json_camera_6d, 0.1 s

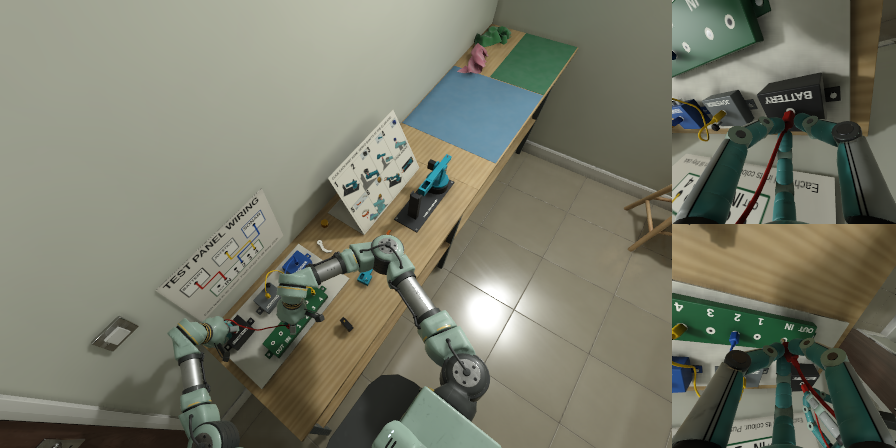R -142 321 1135, -11 65 75, -77 42 -47, 9, tips 0 -8 147, 13 7 148, -12 6 149. L -351 353 1184, 24 20 95, -35 93 -11, 10, tips 0 22 147, 8 -3 147, -9 -4 146. Base. Camera 2069, -10 -52 -85
{"right": {"position": [-0.142, 0.321, 1.135], "rotation": [0.625, 0.632, -0.458, -0.774, 0.422, -0.473], "gripper": 0.009, "thumb": [0.000, -0.008, 0.147], "index": [0.013, 0.007, 0.148], "middle": [-0.012, 0.006, 0.149]}, "left": {"position": [-0.351, 0.353, 1.184], "rotation": [0.905, 0.308, -0.295, -0.352, 0.929, -0.112], "gripper": 0.010, "thumb": [0.000, 0.022, 0.147], "index": [0.008, -0.003, 0.147], "middle": [-0.009, -0.004, 0.146]}, "base": [0.000, 0.000, 0.000]}

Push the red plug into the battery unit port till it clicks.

{"right": {"position": [-0.142, 0.321, 1.135], "rotation": [0.625, 0.632, -0.458, -0.774, 0.423, -0.472], "gripper": 0.000, "thumb": [0.000, -0.008, 0.147], "index": [0.009, 0.006, 0.147], "middle": [-0.007, 0.005, 0.147]}, "left": {"position": [-0.352, 0.355, 1.188], "rotation": [0.905, 0.308, -0.294, -0.352, 0.929, -0.112], "gripper": 0.000, "thumb": [0.000, 0.023, 0.147], "index": [0.002, -0.003, 0.144], "middle": [-0.002, -0.003, 0.144]}, "base": [0.000, 0.000, 0.000]}
